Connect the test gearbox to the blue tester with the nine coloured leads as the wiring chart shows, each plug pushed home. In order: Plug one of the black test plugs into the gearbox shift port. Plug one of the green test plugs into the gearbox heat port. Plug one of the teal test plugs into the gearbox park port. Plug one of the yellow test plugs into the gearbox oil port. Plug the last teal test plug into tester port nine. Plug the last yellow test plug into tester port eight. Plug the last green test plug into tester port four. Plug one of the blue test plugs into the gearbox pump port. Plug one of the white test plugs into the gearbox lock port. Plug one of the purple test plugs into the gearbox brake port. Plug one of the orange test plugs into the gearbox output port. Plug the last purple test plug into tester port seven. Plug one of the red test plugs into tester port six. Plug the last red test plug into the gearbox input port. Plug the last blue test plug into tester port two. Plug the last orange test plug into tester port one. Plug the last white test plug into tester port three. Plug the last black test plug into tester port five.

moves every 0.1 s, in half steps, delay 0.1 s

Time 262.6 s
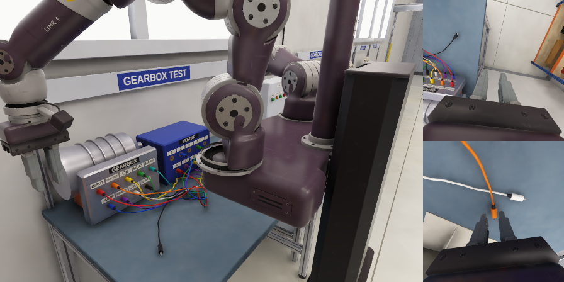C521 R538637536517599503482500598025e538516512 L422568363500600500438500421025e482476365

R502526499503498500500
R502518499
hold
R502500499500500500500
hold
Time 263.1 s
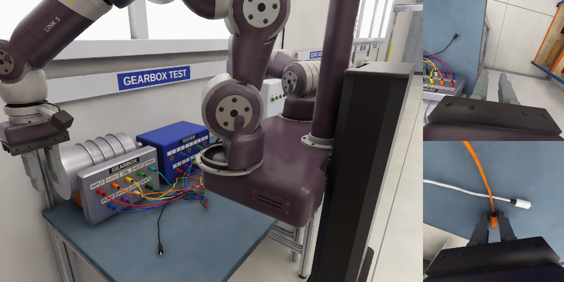C521 R538643536517599504481499598025e537520513 L422568363500600500438500421025e482476365

R502498499500500500475
hold
hold
hold
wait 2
R500456497
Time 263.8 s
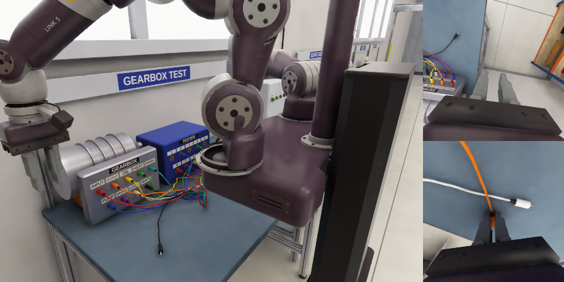C521 R538643536517599504481499598013e537520513 L422568363500600500438500421025e482476365

R500418497
R502432499
R502474496
R502496499
hold
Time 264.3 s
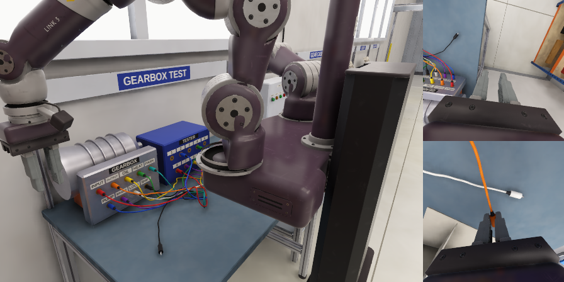C521 R538631535517599504481499598013e538509511 L422568363500600500438500421025e482476365

R498498501501500502500
R492492506506498511500
R483486511513496520500
R477482516518496526500
R476482514518496526500
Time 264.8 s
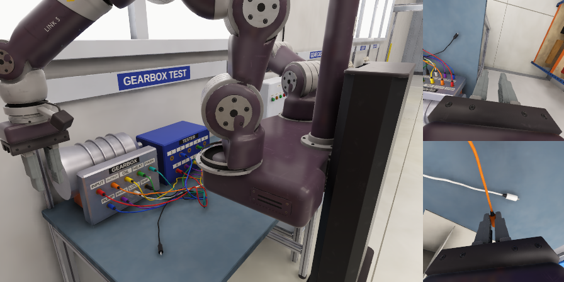C521 R536630538508599510480491598013e540506511 L422568363500600500438500421025e482476365

R476480514517496528500
R476480511515496526500
R479478509515496526500
R478476507515494526500
R477468493510484515500e518486468
